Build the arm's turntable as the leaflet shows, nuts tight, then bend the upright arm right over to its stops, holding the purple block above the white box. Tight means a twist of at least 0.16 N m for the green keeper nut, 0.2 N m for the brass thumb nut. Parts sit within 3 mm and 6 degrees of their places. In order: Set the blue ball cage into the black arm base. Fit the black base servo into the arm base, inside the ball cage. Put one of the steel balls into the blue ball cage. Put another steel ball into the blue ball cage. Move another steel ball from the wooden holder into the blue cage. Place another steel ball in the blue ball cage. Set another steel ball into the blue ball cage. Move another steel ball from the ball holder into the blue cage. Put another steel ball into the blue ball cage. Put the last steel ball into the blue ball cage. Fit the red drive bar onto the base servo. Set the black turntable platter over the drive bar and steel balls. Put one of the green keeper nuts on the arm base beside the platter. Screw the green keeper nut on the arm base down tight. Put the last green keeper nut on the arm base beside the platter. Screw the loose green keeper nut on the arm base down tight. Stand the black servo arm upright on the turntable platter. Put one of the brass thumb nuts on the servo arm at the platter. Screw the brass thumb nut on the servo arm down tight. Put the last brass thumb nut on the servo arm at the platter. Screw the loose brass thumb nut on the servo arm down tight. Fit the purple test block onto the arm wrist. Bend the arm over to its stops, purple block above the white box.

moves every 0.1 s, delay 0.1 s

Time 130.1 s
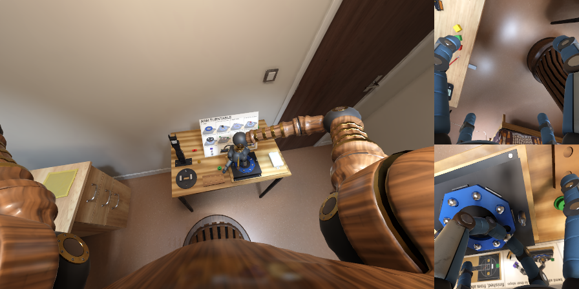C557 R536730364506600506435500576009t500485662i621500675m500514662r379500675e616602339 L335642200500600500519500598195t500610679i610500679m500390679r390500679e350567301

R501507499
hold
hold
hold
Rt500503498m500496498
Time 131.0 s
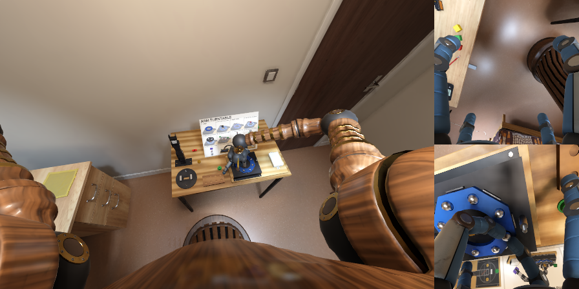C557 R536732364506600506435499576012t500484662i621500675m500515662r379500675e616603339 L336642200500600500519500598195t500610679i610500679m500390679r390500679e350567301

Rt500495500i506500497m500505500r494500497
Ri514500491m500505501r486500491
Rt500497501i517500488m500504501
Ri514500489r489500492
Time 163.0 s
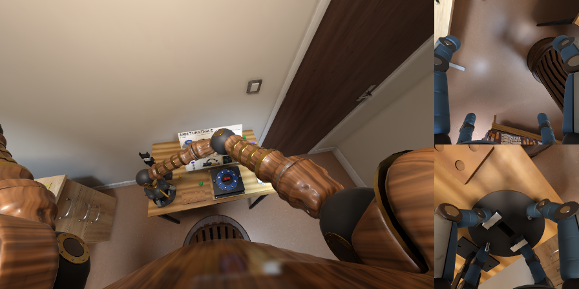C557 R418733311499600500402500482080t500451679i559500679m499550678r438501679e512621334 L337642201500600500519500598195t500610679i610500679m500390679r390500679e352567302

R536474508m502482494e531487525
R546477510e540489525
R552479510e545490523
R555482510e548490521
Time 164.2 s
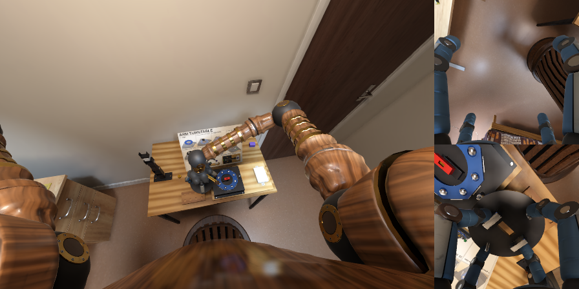C557 R485712325499600500402499482079t500451679i559500679m500550678r439501679e578603354 L336642200500600500519500598195t500610679i610500679m500390679r390500679e351567301

R557493512e551480495
R556494512e548478493
R554497511
R545502509i482500496r519498496
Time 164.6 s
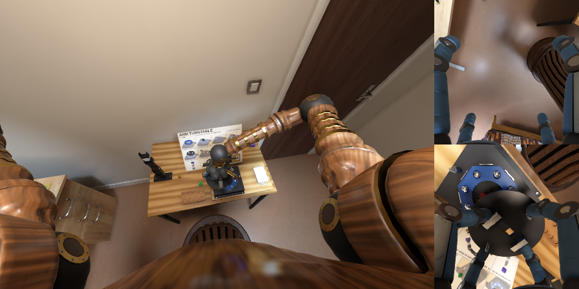C557 R506710330499600500402499481079t500451679i559500679m500550678r439501679e595596352 L336642200500600500519500598195t500610679i610500679m500390679r390500679e350567301

R533507506
R518512503
R507515501500500499500
R502510499
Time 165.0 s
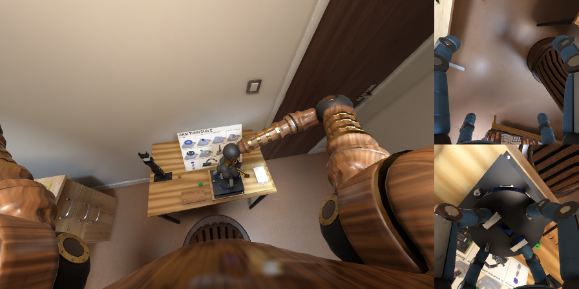C557 R517715333500600500402499481079t500451679i559500679m500550678r439500679e607595347 L335642200500600500519500598195t500610679i610500679m500390679r390500679e350567302

hold
R501499499
hold
hold
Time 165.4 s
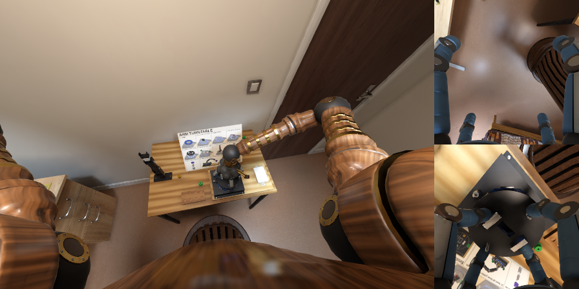C557 R518716332500600500402500481079t500451679i559500679m500550678r439500679e608595347 L336642200500600500519500598195t500610679i610500679m500390679r390500679e350567301

hold
hold
R501500499
hold
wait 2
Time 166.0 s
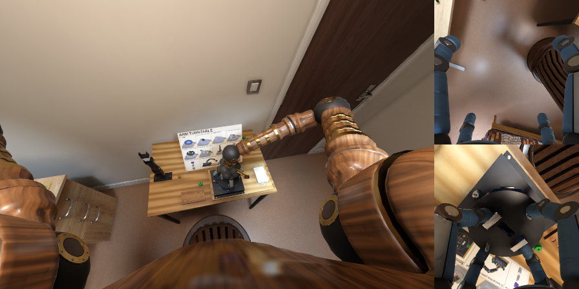C557 R518717332500600500402500481079t500451679i559500679m500550678r439500679e607595347 L336642200500600500519500598195t500610679i610500679m500390679r390500679e350567302

hold
R501501499
R501503499
R501504499
R501503499r519497496
R501503499
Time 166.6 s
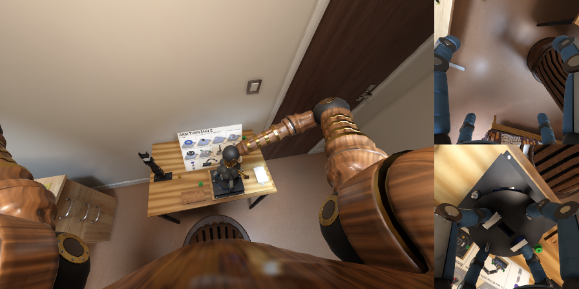C557 R518718332500600500402500482079t500451679i559500679m500550678r439500679e607597347 L336642200500600500519500598195t500610679i610500679m500390679r390500679e350567301

R501504499
R501504499
R501503499
R501503499
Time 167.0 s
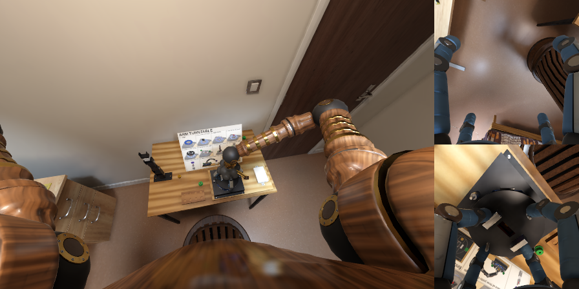C557 R518720332500600500402500481079t500451679i559500679m500550678r439500679e607598347 L336642200500600500519500598195t500610679i610500679m500390679r390500679e350567302

R501504499
R501504499
R501504499
R501506499
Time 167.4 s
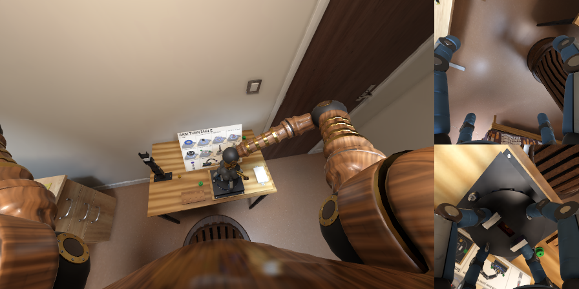C557 R518722332500600500402500481079t500451679i559500679m500550678r439500678e607599346 L336642200500600500519500598195t500610679i610500679m500390679r390500679e350567302

R501499499
Rm500483495r519500496
hold
hold
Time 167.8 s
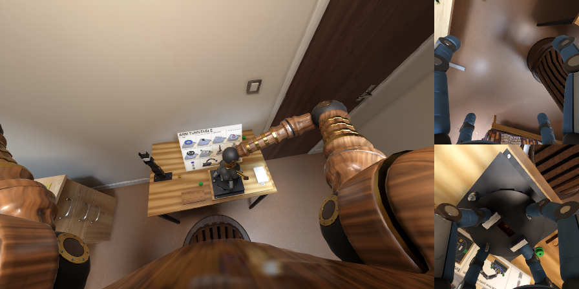C557 R518721332500600500402500481079t500451679i559500678m500549678r439500678e607599346 L336642201500600500519500598195t500610679i610500679m500390679r390500679e351567302

hold
hold
R501497499
R501495500
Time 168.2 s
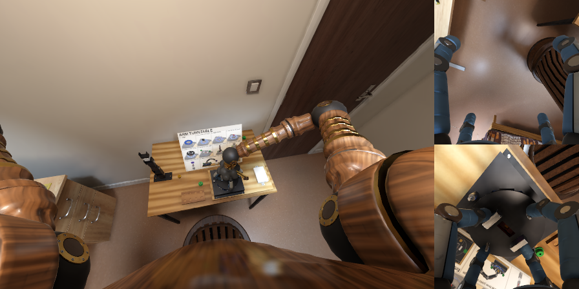C557 R518721332500600500402500481079t500451679i559500679m499550678r439500678e607599346 L336642200500600500519500598195t500610679i610500679m500390679r390500679e350567302

hold
R501498499
hold
hold
hold
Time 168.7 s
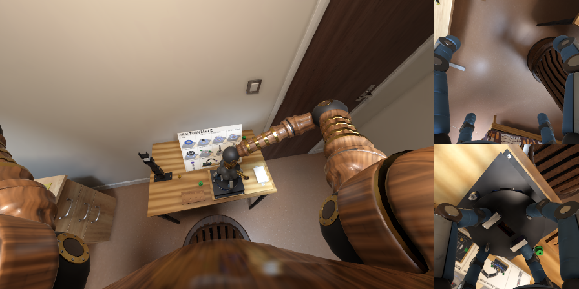C557 R518720332500600500402500481079t500451679i559500679m499550678r439500678e607598346 L336642200500600500519500598195t500610679i610500679m500390679r390500679e350567302

hold
R501500499
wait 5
R500499499
R500500499500499500500
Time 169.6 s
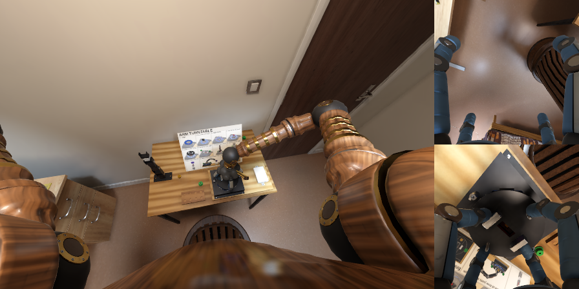C557 R517721332500600500402500481079t500451679i559500679m499550678r439500678e607599346 L336642200500600500519500598195t500610679i610500679m500390679r390500679e350567302

Rm501483495r519498496
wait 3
R502499499
hold
hold
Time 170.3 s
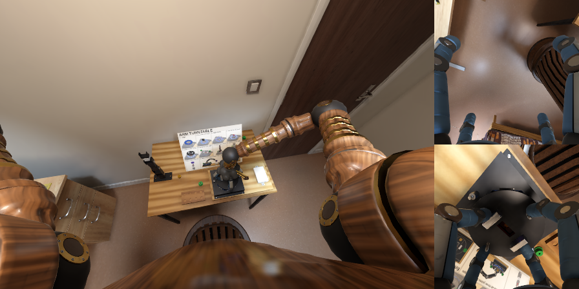C557 R517721332500600500402500481079t500451679i559500679m500550678r439500678e607599346 L336642200500600500519500598195t500610679i610500679m500390679r390500679e350567302

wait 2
R501501499
R501502499
R501503499
R501505499
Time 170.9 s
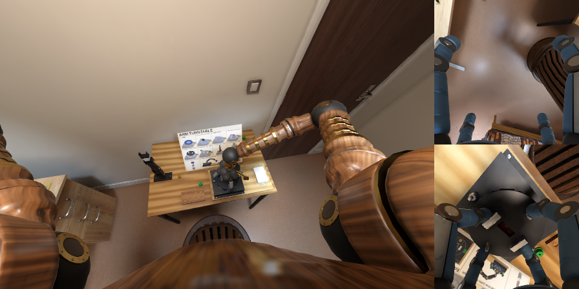C557 R518722332500600500402500481079t500451679i559500678m500550678r439500678e607599346 L336642200500600500519500598195t500610679i610500679m500390679r390500679e350567302

R501499499
hold
hold
hold
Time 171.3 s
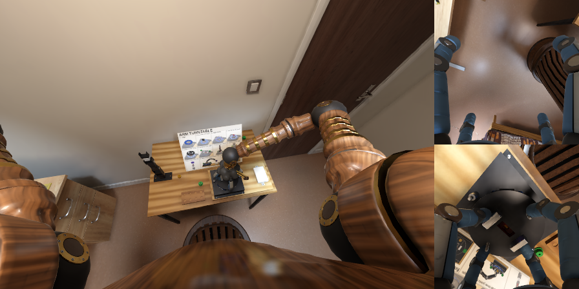C557 R518722332500600500402500481079t500451679i559500679m499550678r439500678e607599346 L336642200500600500519500598195t500610679i610500679m500390679r390500679e350567302

hold
hold
R501496499
R501494499
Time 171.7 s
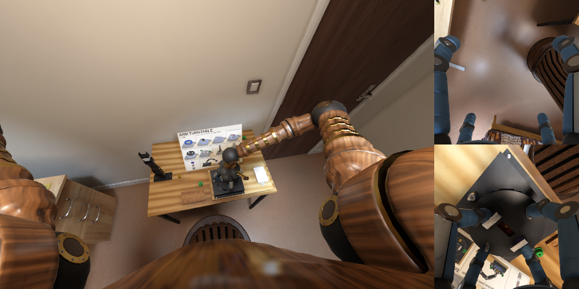C557 R517722332500600500402500481079t500451679i559500679m499550678r439500678e607599346 L336642200500600500519500598195t500610679i610500679m500390679r390500679e350567301

hold
hold
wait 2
R501500500500499500500
R501501500500498500500
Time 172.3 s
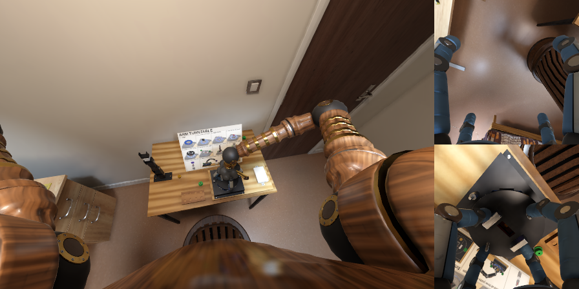C557 R517720332500600500402500481079t500451679i559500679m499550678r439500678e607598346 L336642200500600500519500598195t500610679i610500679m500390679r390500679e350567301

R501500499500498500500
hold
R501499499
hold
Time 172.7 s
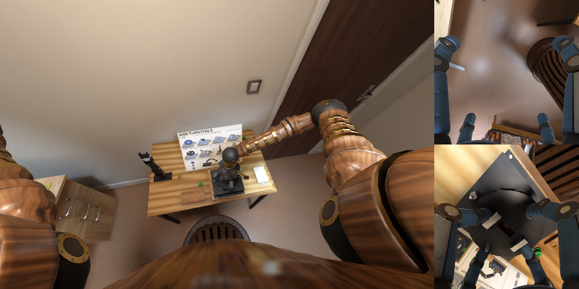C557 R517721332500600500402500478079t500451679i559500679m499550678r439500678e606598347 L336642200500600500519500598195t500610679i610500679m500390679r390500679e350567302

hold
R501500499
R501501499
R501503499
R501504499
R501504499
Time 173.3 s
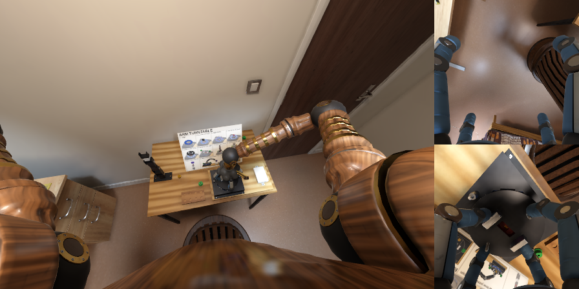C557 R517722332500600500402500478079t500451679i559500679m499550678r439500678e606599346 L336642200500600500519500598195t500610679i610500679m500390679r390500679e350567302

R501504499
R502503499
hold
hold
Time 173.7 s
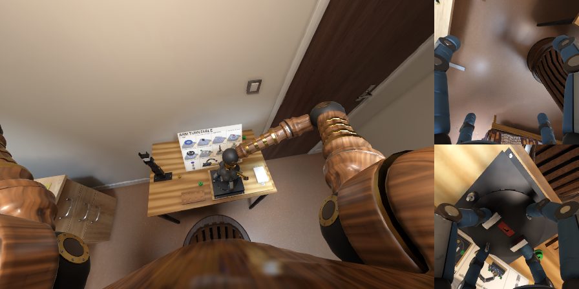C557 R518724332500600500402500478079t500451679i559500679m500550678r439500678e606600346 L336642200500600500519500598195t500610679i610500679m500390679r390500679e350567302

R501501500
hold
R501499499
hold
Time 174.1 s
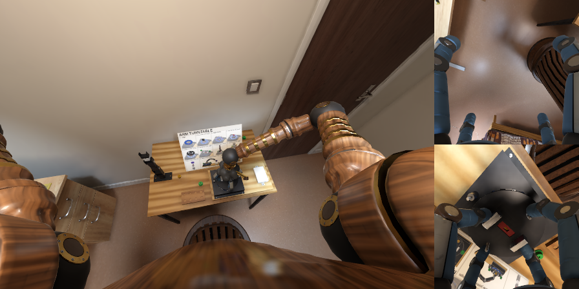C557 R517723332500600500402500478079t500451679i559500679m500550678r439500678e606600346 L336642200500600500519500598195t500610679i610500679m500390679r390500679e350567302

hold
Ri481501496m502482495r519498496
R501499499
hold
